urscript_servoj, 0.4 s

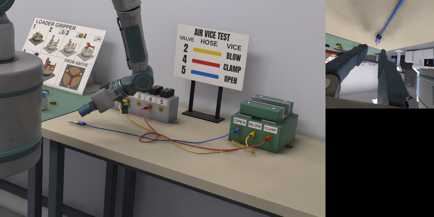R joints 5 78 81 -136 -68 24, 499 118 56, -44 68 -59, -87 -48 9, 31. Torso joints 415. Camera -696 -1135 607, 76 58 -29, 62 -78 9
servoj([0.0885, 1.3558, 1.4212, -2.3764, -1.1879, 0.4117])
rq_move(166)
set_torso([0.415])

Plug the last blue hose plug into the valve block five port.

servoj([0.0754, 1.4147, 1.3905, -2.3573, -1.1662, 0.3939])
